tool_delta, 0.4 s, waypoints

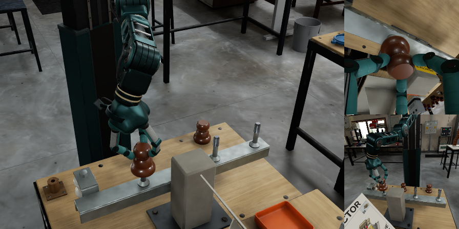R -66 631 772, 23 97 11, 87 -26 42, 41, tips 0 -30 151, 24 14 151, -25 15 151. Base. Camera 878, 1 56 83, 100 -1 0

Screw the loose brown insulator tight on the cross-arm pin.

R501500500500473601485t500512496i485491494m515491493 B500500500
